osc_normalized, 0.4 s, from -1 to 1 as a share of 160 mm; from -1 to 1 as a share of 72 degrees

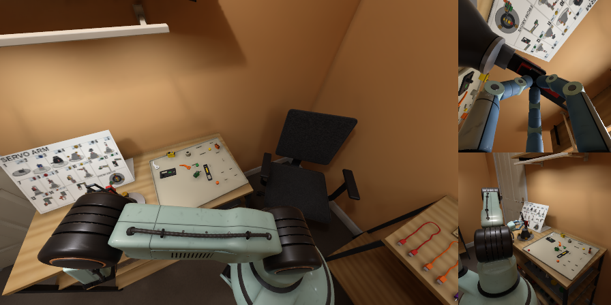R 575 277 960, 91 -41 -1, 3 4 100, 9, tips 0 -12 146, 10 6 146, -11 6 146. Base. Head -48 48. Camera 23 151 1553, 45 -50 -74, -74 -67 0

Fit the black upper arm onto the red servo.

[0.013, -0.007, 0.000, 0.000, 0.000, 0.000, 0.88, 0.000, 0.000, 0.000, 0.000, 0.000, 0.000, 0.000, 0.000, 0.000, 0.000, 0.000, 0.000, 0.000, 0.000]
